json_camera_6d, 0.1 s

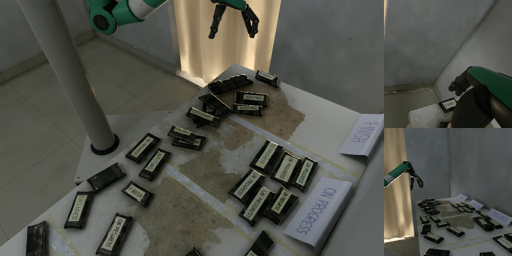R 144 -347 968, 6 68 73, 100 -9 0, 119, tips 21 -14 152, 30 130 154, 6 130 155. Camera 654, -6 -68 -73
{"arm": {"position": [0.144, -0.347, 0.968], "rotation": [-0.062, -0.725, 0.686, 0.996, -0.088, -0.004], "gripper": 0.119, "thumb": [0.021, -0.014, 0.152], "index": [0.030, 0.130, 0.154], "middle": [0.006, 0.130, 0.155]}}

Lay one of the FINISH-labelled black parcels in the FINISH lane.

{"arm": {"position": [0.159, -0.337, 0.966], "rotation": [-0.114, -0.719, 0.685, 0.992, -0.126, 0.032], "gripper": 0.105, "thumb": [0.021, -0.003, 0.153], "index": [0.030, 0.119, 0.155], "middle": [0.006, 0.118, 0.155]}}
